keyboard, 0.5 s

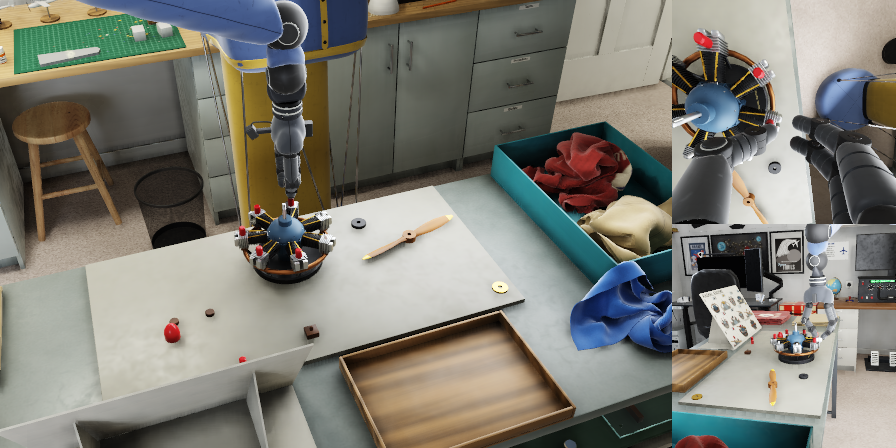R -110 879 1253, -3 100 4, -13 -4 99, 17, tips 0 -20 176, 15 20 178, -15 19 178. Base. Camera 1014, -1 62 78, 100 1 0

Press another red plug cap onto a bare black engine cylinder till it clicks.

> a1 r14 s1 z2 thumb 0 -1 0
